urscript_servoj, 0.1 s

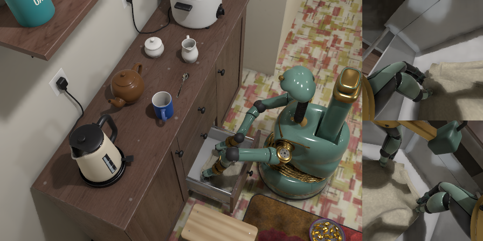R joints 65 -12 83 68 30 70 -99, 403 127 149, 0 1 -100, 97 23 0, 0, tips 11 33 106, 19 40 105, 3 43 106. L joints 109 27 8 104 30 36 -19, 414 279 128, 1 -11 -99, -78 -62 7, 20, tips 13 -22 104, 18 -55 105, 4 -55 105. Torso joints 27. Camera 16 1059 2068, 30 -46 -84, -90 -42 -10
servoj([1.1392, -0.2178, 1.4534, 1.1926, 0.5299, 1.2259, -1.7247]) # right
rq_move(255) # right
set_thumb([0.011, 0.033, 0.106]) # right
set_index([0.019, 0.040, 0.105]) # right
set_middle([0.003, 0.043, 0.106]) # right
servoj([1.9109, 0.4685, 0.1316, 1.8204, 0.5321, 0.6216, -0.3325]) # left
rq_move(191) # left
set_thumb([0.013, -0.022, 0.104]) # left
set_index([0.018, -0.055, 0.105]) # left
set_middle([0.004, -0.055, 0.105]) # left
set_torso([0.027])

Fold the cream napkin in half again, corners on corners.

set_thumb([0.014, 0.049, 0.101]) # right
set_index([0.016, 0.032, 0.102]) # right
set_middle([0.004, 0.038, 0.103]) # right
rq_move(184) # left
set_thumb([0.013, -0.022, 0.105]) # left
set_index([0.018, -0.057, 0.106]) # left
set_middle([0.003, -0.056, 0.105]) # left
